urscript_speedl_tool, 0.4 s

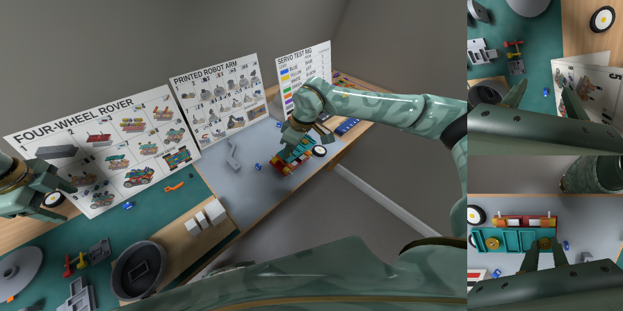R 191 420 348, 0 100 0, -64 0 -77, 25. L -432 390 151, 0 100 0, -27 0 96, 69. Base. Camera 534, 0 78 62, 100 0 0

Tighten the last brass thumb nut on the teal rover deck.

speedl(in_tool([-0.001, 0.001, 0.001, 0.00, 0.01, 0.00]), a=5) # right
rq_move(163) # right
speedl(in_tool([0.000, 0.000, 0.000, 0.00, 0.00, 0.00]), a=5) # left
rq_move(95) # left
set_base([0.000, 0.000, 0.000])
